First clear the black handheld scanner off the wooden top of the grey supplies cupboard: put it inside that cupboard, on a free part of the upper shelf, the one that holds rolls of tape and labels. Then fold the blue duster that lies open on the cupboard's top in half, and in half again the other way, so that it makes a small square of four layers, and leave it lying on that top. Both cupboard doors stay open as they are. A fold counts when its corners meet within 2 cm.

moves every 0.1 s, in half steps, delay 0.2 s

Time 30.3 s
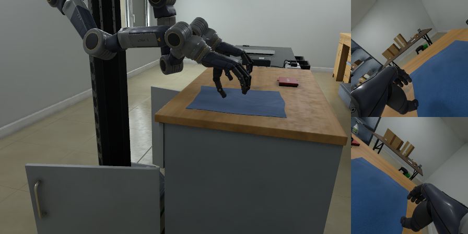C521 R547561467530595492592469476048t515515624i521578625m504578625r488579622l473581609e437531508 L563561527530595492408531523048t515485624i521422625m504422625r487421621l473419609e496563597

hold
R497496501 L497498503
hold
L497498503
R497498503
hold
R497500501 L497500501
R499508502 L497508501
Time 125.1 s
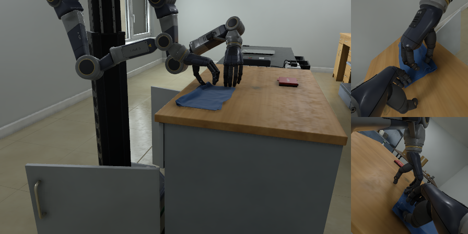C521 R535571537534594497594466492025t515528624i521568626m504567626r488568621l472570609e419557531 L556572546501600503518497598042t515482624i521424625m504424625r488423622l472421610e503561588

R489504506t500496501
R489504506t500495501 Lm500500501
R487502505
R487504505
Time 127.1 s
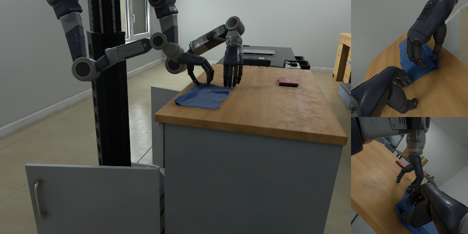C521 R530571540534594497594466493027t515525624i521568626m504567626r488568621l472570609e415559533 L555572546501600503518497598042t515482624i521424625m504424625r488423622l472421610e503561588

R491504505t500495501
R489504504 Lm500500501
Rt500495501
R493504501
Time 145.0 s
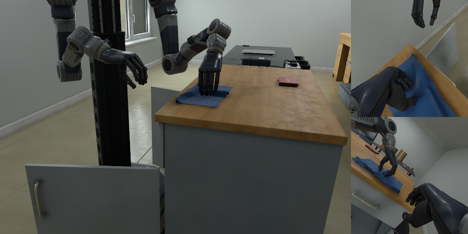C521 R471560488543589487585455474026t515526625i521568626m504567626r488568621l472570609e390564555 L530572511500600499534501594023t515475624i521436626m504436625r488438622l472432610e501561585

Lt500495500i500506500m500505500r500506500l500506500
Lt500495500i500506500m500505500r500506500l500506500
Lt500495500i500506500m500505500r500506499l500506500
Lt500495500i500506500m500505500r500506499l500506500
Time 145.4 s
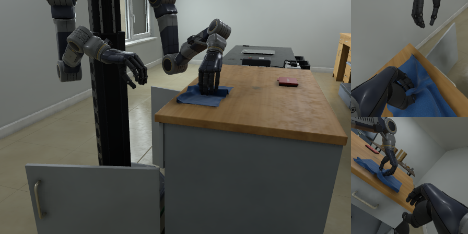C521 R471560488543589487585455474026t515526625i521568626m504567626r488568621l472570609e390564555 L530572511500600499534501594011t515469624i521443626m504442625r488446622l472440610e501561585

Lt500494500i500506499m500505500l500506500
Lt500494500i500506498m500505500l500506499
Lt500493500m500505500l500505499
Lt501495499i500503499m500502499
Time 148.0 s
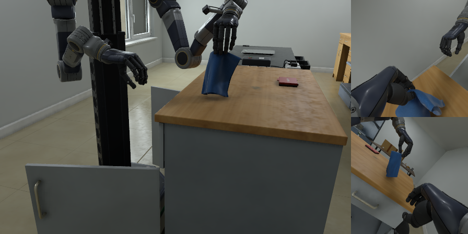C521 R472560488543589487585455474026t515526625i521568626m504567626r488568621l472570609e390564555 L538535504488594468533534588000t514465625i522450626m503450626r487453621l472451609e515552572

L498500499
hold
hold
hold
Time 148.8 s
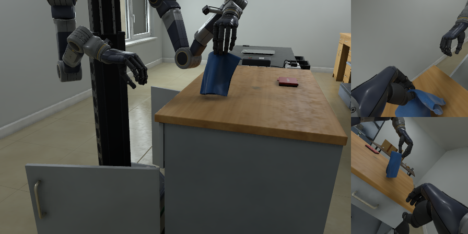C521 R472560488543589487585455474026t515526625i521568626m504567626r488568621l472570609e390564555 L538535503488594468533534588000t514465625i522450626m503450626r487453621l472451609e515552572

hold
hold
hold
hold
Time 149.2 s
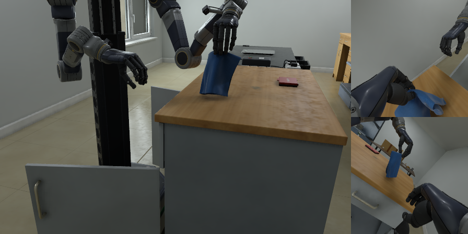C521 R472560488543589487585455474026t515526625i521568626m504567626r488568621l472570609e390564555 L538535503488594468533534588000t514465625i522450626m503450626r487453621l472451609e515552572

hold
hold
hold
hold
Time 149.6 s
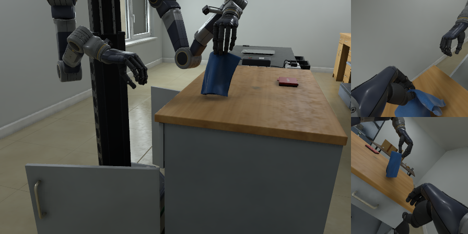C521 R472560488543589487585455474026t515526625i521568626m504567626r488568621l472570609e390564555 L538535503488594468533534588000t514465625i522450626m503450626r487453621l472451609e515552572

hold
hold
hold
hold
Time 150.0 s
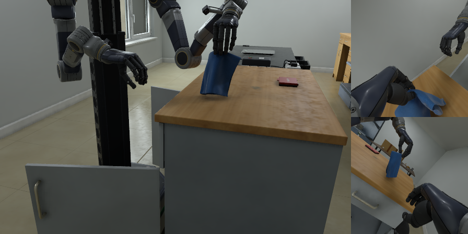C521 R472560488543589487585455474026t515526625i521568626m504567626r488568621l472570609e390564555 L538535503488594468533534588000t514465625i522450626m503450626r487453621l472451609e515552572

hold
hold
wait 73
L500498509500508500500
L502500519500516500500
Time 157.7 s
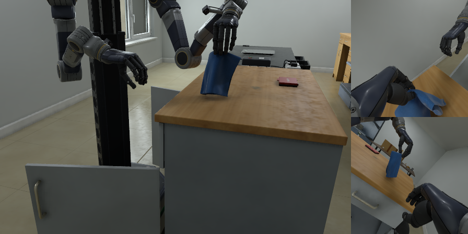C521 R472560488543589487585455474026t515526625i521568626m504567626r488568621l472570609e390564555 L538535503488594468533534588000t514465625i522450626m503450626r487453621l472451609e515552572

L506500529498524499500e524492509
L509502539497528501500e532492521
L509510548499520502500e525500536
L508518554500510500500e515510549
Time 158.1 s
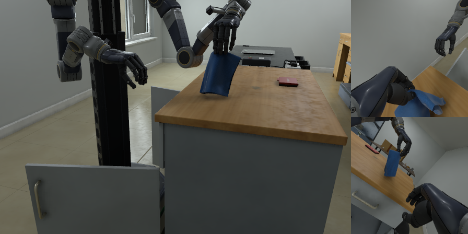C521 R471560488543589487585455474026t515526625i521568626m504567626r488568621l472570609e390564555 L539535508484594469545534583000t515465625i522450626m503450626r487453621l472451609e520551574

L509522557500504500500e506514553
L507524556499500502500e499516555
L508526554497496501500e491518558
L508528554497492501500e485518557
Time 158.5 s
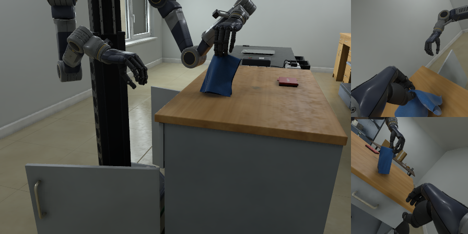C521 R472560489543589487585455474026t515526625i521568626m504567626r488568621l472570609e390564555 L542540520481594470550535579000t515465625i522450626m503450626r487453621l472451609e521554586

L506528553499488502500e475518550
L506530549499486502500e466518535
L506526540499488502500
L504518530500490500500
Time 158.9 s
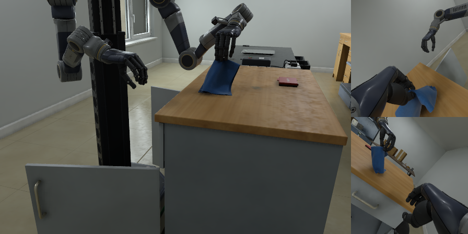C521 R472560489543589487585455474026t515526625i521568626m504567626r488568621l472570609e390564555 L544546531483593467544537582000t515465625i522450626m503450626r487453621l472451609e516558597

L501508518
hold
hold
hold
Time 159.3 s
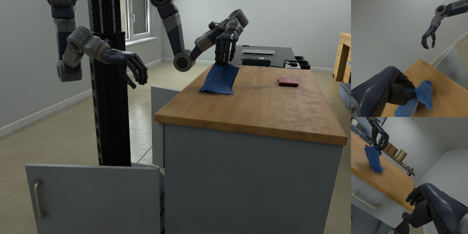C521 R472560489543589487585455474026t515526625i521568626m504567626r488568621l472570609e390564555 L545550537484593466539538584000t515465625i522450626m503450626r487453621l472451609e512559598

hold
L500508513498496499500
L502518529497492501500
L504528544497490501500
L506534553497488501500
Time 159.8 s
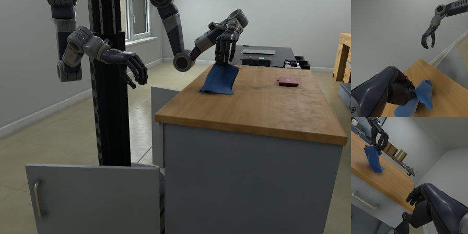C521 R472560488543589487585455474026t515526625i521568626m504567626r488568621l472570609e390564555 L545551539485592465537538585000t515465625i522450626m503450626r487453621l472451609e509560599

L509536557497488501500
L509536557497488501500
L507538556497486501500
L507536556497486501500
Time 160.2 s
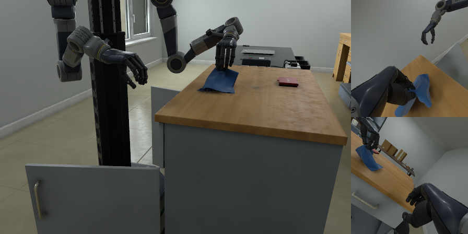C521 R472560489543589487585455474026t515526625i521568626m504567626r488568621l472570609e390564555 L547559550487591462529540587000t514465625i522450626m503450626r487453621l472451609e501563601

L505530551498490499500
L505526542500492500500
L504522535500494500500
L504518530500496500500
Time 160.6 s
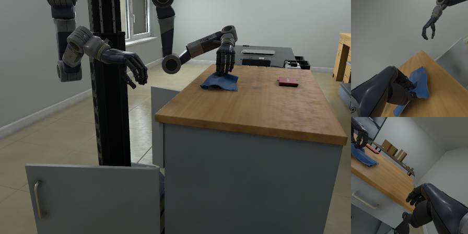C521 R472560489543589487585455474026t515526625i521568626m504567626r488568621l472570609e390564555 L549567561491591459521542588000t514465625i522450626m503450626r487453621l472451609e495564602

L503514523500496500500e496500509
L501510518e497500512
L500504511
hold
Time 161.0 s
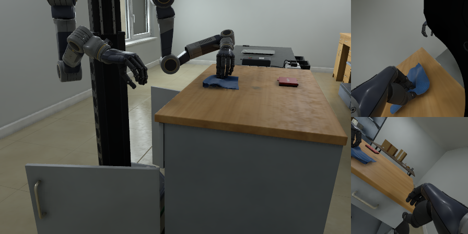C521 R472560488543589487585455474026t515526625i521568626m504567626r488568621l472570609e390564555 L550571567492590458517543589000t514465625i522450626m503450626r487453621l472451609e494564603

hold
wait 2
L500498500t501493498i499502499m501498499r500495501l499495501
L500496500t501502499i500491501m500489500r499486501l499487501
L497496501t501509499i499485501m501487499r500483501l500483501
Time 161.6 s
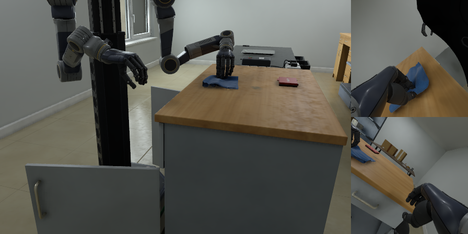C521 R472560489543589487585455474026t515526625i521568626m504567626r488568621l472570609e390564555 L551571568492590458517543589000t514464625i522449626m504449626r487452621l472450609e494564603

L497496501t500511499i500484499m500488499r501488500l501485500
L497496501i500490499m500491500r501491500
L497494501t500503500l501495499
L498492504i500499500
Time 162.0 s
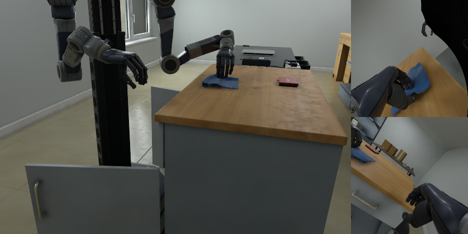C521 R472560488543589487585455474026t515526625i521568626m504567626r488568621l472570609e390564555 L551570568492590458517543589023t515473624i521434625m504435625r488435622l472432610e494564603

L501488512e504498520
L502482519e507496534
L503480523e508496535
L503474523e512496532
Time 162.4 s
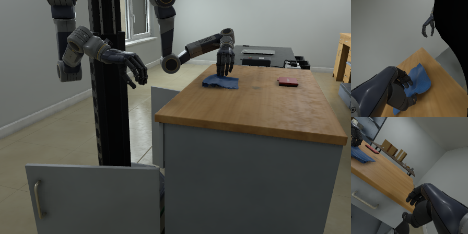C521 R472560488543589487585455474026t515526625i521568626m504567626r488568621l472570609e390564555 L551568570492591458517543589026t515474624i521433625m504432625r488432622l472430609e495563607

L501456518e519492535
L500442511e524490535
L498460505e517492521
L497486501
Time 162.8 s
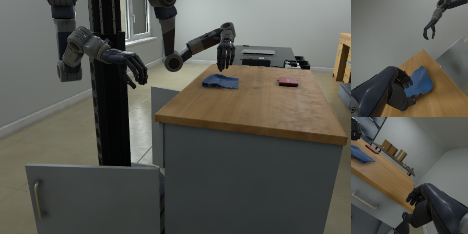C521 R472560489543589487585455474026t515526625i521568626m504567626r488568621l472570609e390564555 L552559574492591458517542589026t515474624i521433625m504432625r488432622l472430609e499562615

hold
hold
L496500480508500497500
L492504455518500495500e507502484
L488508431528502495500e515502482
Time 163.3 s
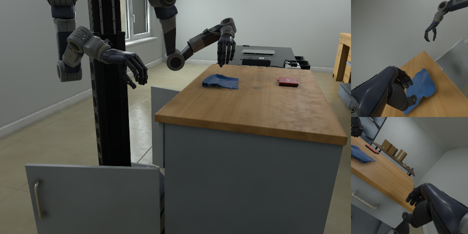C521 R472560488543589487585455474026t515526625i521568626m504567626r488568621l472570609e390564555 L552557573492591459517542589026t515474624i521433625m504432625r488432622l472430609e500561615

L484508414534502493500e527494495
L482508408535502492500e541488501
L484512414535502492500
L488520435525502494500
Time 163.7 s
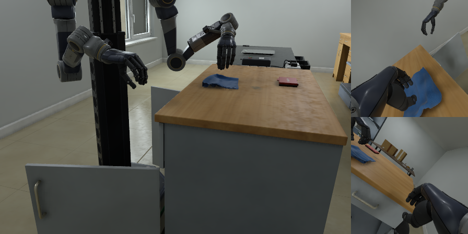C521 R472560488543589487585455474026t515526625i521568626m504567626r488568621l472570609e390564555 L549560557496598481520520596026t515474624i521433625m504432625r488432622l472430609e506560613

L490530458515502496500
L494532480
L497526497503500499500
L498520504
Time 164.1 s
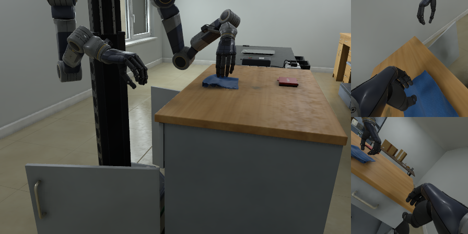C521 R472560488543589487585455474026t515526625i521568626m504567626r488568621l472570609e390564555 L547565545499600498522502597026t515474624i521433625m504432625r488432622l472430609e510559611

L499514502
L498512499
L497512501
L499510502
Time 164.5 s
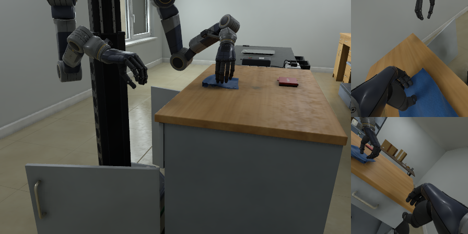C521 R472560489543589487585455474026t515526625i521568626m504567626r488568621l472570609e390564555 L548569545499600499522502598026t515474624i521433625m504432625r488432622l472430609e508560611

L499506502
L497504501
hold
hold
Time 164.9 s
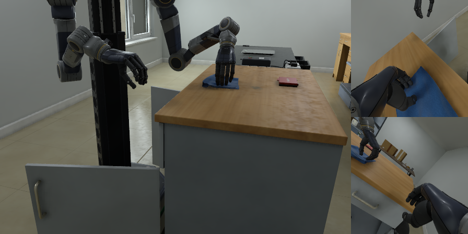C521 R472560489543589487585455474026t515526625i521568626m504567626r488568621l472570609e390564555 L548571545499600498522502598025t515474624i521433625m504433625r488432622l472430609e506561611

L497492501
L497482501
L499472502498500499500
L500466509496500500500
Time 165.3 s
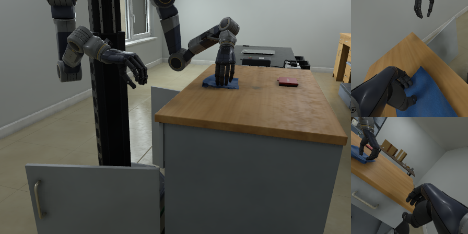C521 R472560488543589487585455474026t515526625i521568626m504567626r488568621l472570609e390564555 L547570545499600498522502598025t515474624i521433625m504432625r488432622l472430609e508560611

L501468527490500502500
L503474547483498503500
L504484563476498504500
L506494573471498506500
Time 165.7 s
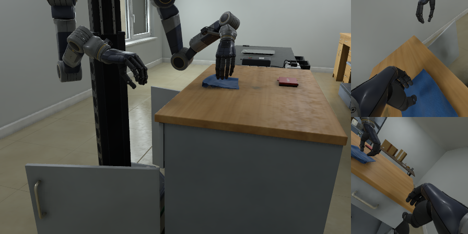C521 R472560488543589487585455474026t515526625i521568626m504567626r488568621l472570609e390564555 L548564549499600493522507597025t515474624i521433625m504432625r488432622l472430609e507560612

L506498578468498507500
L505500577471498506500
L505506566475498506500
L504512550480498506500
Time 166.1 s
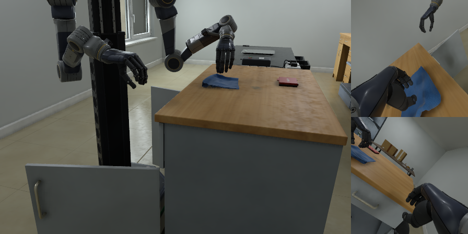C521 R472560489543589487585455474026t515526625i521568626m504567626r488568621l472570609e390564555 L549562564495595470519530593025t515474624i521433625m504432625r488432622l472430609e497562611

L502520525488498503500
L498524504
L496522494
L495518491e494502484
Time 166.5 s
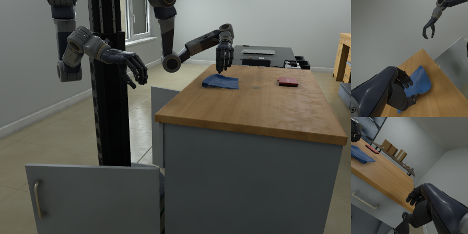C521 R472560489543589487585455474026t515526625i521568626m504567626r488568621l472570609e390564555 L550566572493590458516543589025t515474624i521433625m504432625r488432622l472430609e494563610

L495514491e494502484
L494512493e496500489
L496510494
L497506497
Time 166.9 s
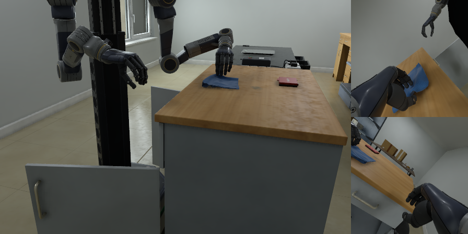C521 R472560488543589487585455474026t515526625i521568626m504567626r488568621l472570609e390564555 L550570570492591458517542589025t515474624i521433625m504432625r488432622l472430609e493564607

L498504499
hold
Lt500502501
Lt500503501
Lt500498501i500503500m500504500r500505499l500504500
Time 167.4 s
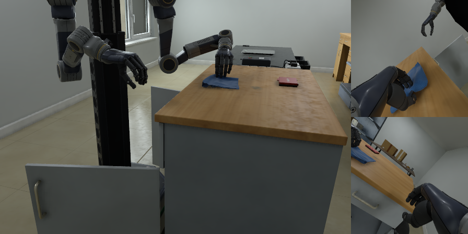C521 R472560489543589487585455474026t515526625i521568626m504567626r488568621l472570609e390564555 L549571569493591459517542589023t515471624i521433625m504432625r488432622l472430609e492564607

L499502497t500497500i500504500m500505500r500506499l500505500
Lt500496500i500504500m500505500r500506500l500505500
Lt500496500i500504500m500505500r500505500l500505500
Li500504500m500505500r500504500l500505500
Lt499497500i500505500m500505500r500505500l500505500
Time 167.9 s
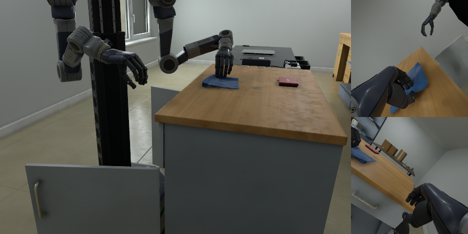C521 R472560488543589487585455474026t515526625i521568626m504567626r488568621l472570609e390564555 L550571569492591459517542589014t516467624i521437625m504438625r488439622l472436609e492564607

Lt499496500i500505500m500506500r500505500l500505500
Lt500496500i500505500m500506500r500505500l500505500
Lt500496500i500505500m500506500r500505500l500505500
Lt500496500i500505500m500506500r500505500l500505500
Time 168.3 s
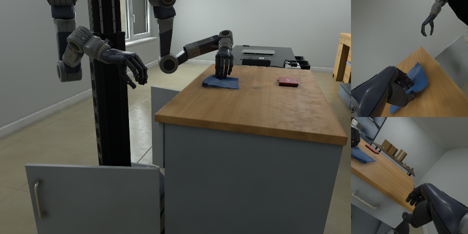C521 R472560488543589487585455474026t515526625i521568626m504567626r488568621l472570609e390564555 L550571569492591458517542589004t515463624i521443625m504445626r488445622l472442609e492564607

Lt500495500i500506500m500506500r500505500l500505500
Lt500494500i500506499m500506499r500505500l501505500
Li500508498l501505500
Lt501491497i499506498
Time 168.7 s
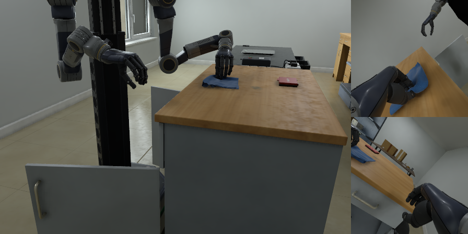C521 R472560488543589487585455474026t515526625i521568626m504567626r488568621l472570609e390564555 L550571569492591458517542589000t515463626i522447626m503449627r488451622l472448609e492564607

Lt501487496i499508498m501507497r500501500
hold
hold
Lt501486496
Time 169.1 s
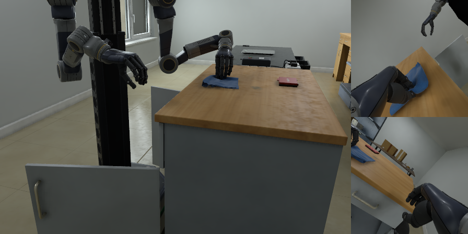C521 R472560488543589487585455474026t515526625i521568626m504567626r488568621l472570609e390564555 L550571569492591458517542589000t515463626i522448626m503450627r488453622l473452609e492564607

L500500500
hold
L498500499
L498500499
hold
L498500499
hold
L500500500
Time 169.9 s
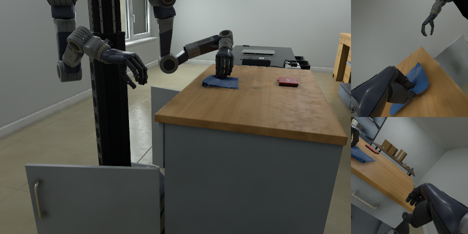C521 R472560488543589487585455474026t515526625i521568626m504567626r488568621l472570609e390564555 L550571569492591458517542589000t515464626i522448626m503450627r488453622l473452609e492564607

hold
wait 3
L498492499
L498486499
L497478501
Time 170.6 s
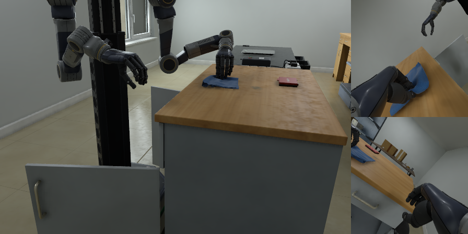C521 R472560488543589487585455474026t515526625i521568626m504567626r488568621l472570609e390564555 L550571568492591459516542589000t515464626i522448626m503450627r488453622l473452609e493564607

L497470501500502500500
L497458492507504499500
L497446483512504497500
L496438476515504496500
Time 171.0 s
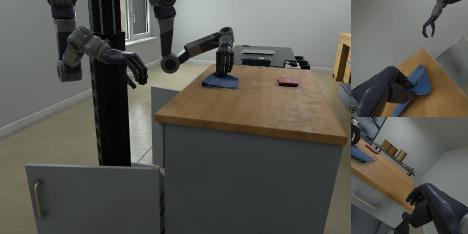C521 R472560489543589487585455474026t515526625i521568626m504567626r488568621l472570609e390564555 L550565568492591459517541589000t515464626i522448626m503450627r488453622l473452609e496563609

L497434472517504497500
L497432472517506497500
L497432472517506497500e577468533
L498434471515502496500e580456545
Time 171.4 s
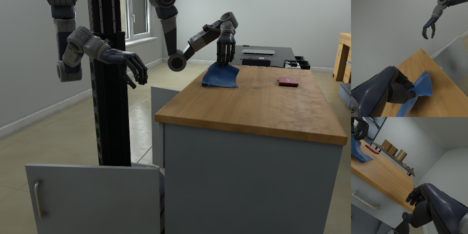C521 R472560488543589487585455474026t515526625i521568626m504567626r488568621l472570609e390564555 L550552563493596472521529593000t515464626i522448626m503450627r488453622l473452609e509559612

L497436472513502495500e579448543
L497446479511502496500e568448533
L497460483508500497500e553456524
L498478490504500500500e527476512
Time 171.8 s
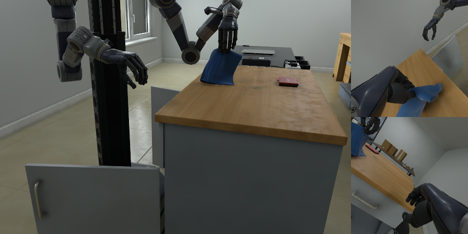C521 R472560489543589487585455474026t515526625i521568626m504567626r488568621l472570609e390564555 L550538557496599484525517595000t515464626i522449626m503450627r488453622l473452609e526549621

Le509492504
hold
L497498501498500499500
L497498501
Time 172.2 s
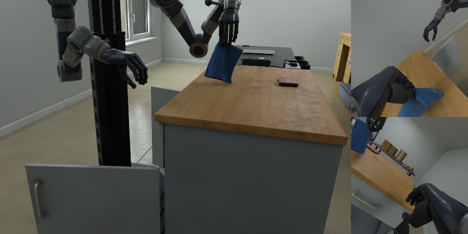C521 R472560489543589487585455474026t515526625i521568626m504567626r488568621l472570609e390564555 L550534555496599487525514596000t515464626i522449626m503450627r488453622l473452609e530545623

hold
hold
hold
hold
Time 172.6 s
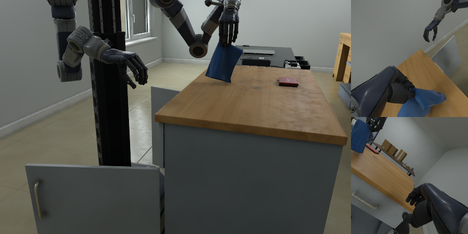C521 R472560489543589487585455474026t515526625i521568626m504567626r488568621l472570609e390564555 L550534555496599486525514596000t515464626i522449626m503450627r488453622l473452609e530546623

hold
hold
hold
hold
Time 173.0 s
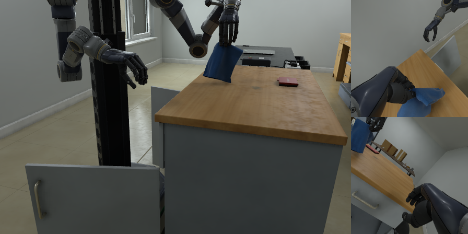C521 R472560489543589487585455474026t515526625i521568626m504567626r488568621l472570609e390564555 L550534555496599486525514596000t515464626i522449626m503450627r488453622l473452609e530546623

hold
hold
hold
hold
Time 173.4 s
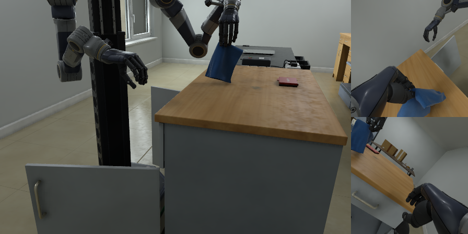C521 R472560489543589487585455474026t515526625i521568626m504567626r488568621l472570609e390564555 L550534555496599486525514596000t515464626i522449626m503450627r488453622l473452609e530546623

hold
hold
hold
hold
